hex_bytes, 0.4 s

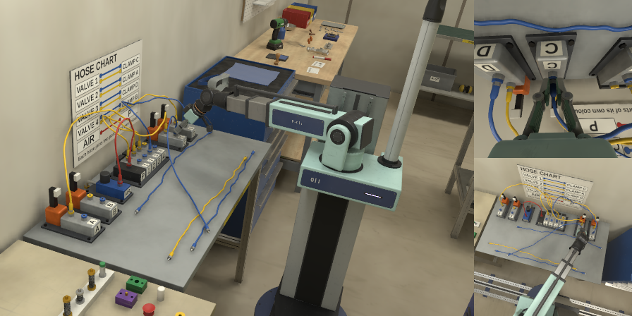R -148 936 2001, -57 80 18, -30 0 -95, 11. Base. Camera 1020, 6 46 88, 99 -12 0

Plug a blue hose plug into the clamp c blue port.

800800800800800800BA7800800800
